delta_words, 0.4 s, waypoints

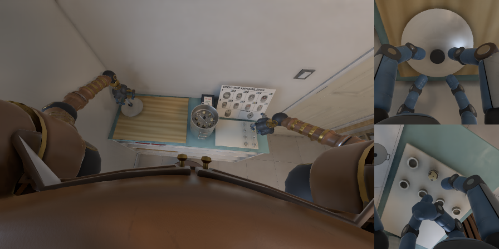R 570 953 360, 5 99 13, -36 14 -92, 96, tips 0 -141 158, 25 0 179, 0 -26 113, -25 0 179. L -521 926 626, 0 100 0, 64 0 -77, 64, tips 0 42 179, 41 0 179, 0 -41 179, -41 0 179. Base. Camera 1049, 0 92 39, 100 0 0

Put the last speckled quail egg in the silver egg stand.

R right 1 down 9 away 4 tipaway 0 close 1t500500500i500500500m500500500r500500500 L left 1 down 1 tipaway 0 open 1t500500500i501500500m500500500r501500500 B500500500
